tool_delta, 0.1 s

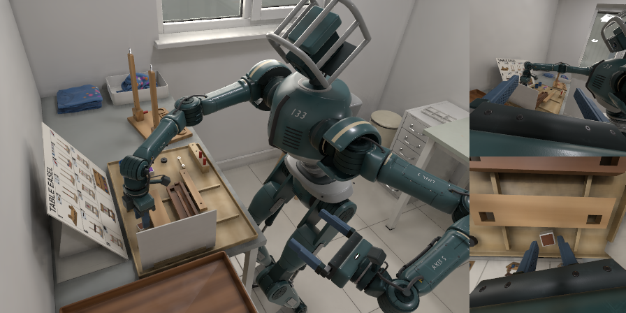R -240 824 727, 0 100 0, 64 0 -77, 38. L 200 574 496, -73 -14 67, 68 0 74, 110. Base. Camera 876, 4 61 79, 100 -6 0

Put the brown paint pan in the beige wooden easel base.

R499499504500500501500 L500500500 B500500500
